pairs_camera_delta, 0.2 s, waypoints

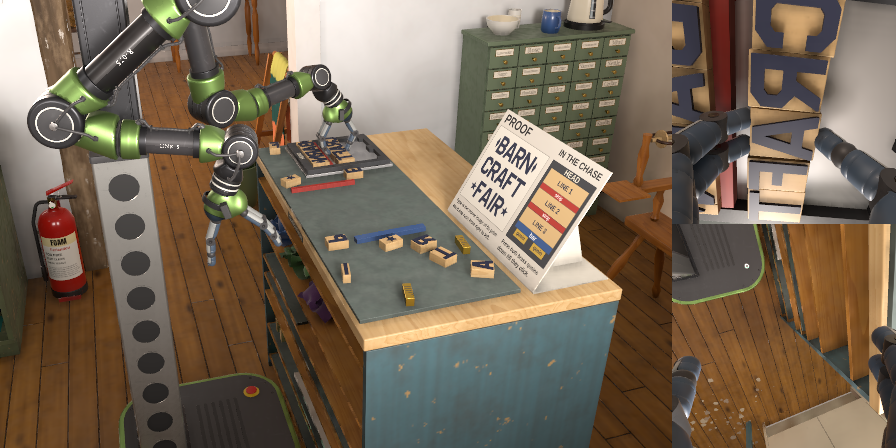R -198 53 1579, 27 83 49, 95 -32 2, 126, tips 0 -75 146, 12 74 147, -12 74 147. L 4 -230 2227, -1 88 47, 95 -14 29, 45, tips 0 31 145, 12 -31 147, -12 -31 147. Base. Camera 876, -1 -89 -47

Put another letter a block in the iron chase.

R: position x=+0 y=+0 z=+0 index index_x=+0 index_y=+0 index_z=+0 middle middle_x=+0 middle_y=+0 middle_z=+0 | L: position x=+1 y=+2 z=+0 grip=-15 thumb thumb_x=+0 thumb_y=-10 thumb_z=-2 index index_x=+0 index_y=+9 index_z=-2 middle middle_x=+0 middle_y=+9 middle_z=-2
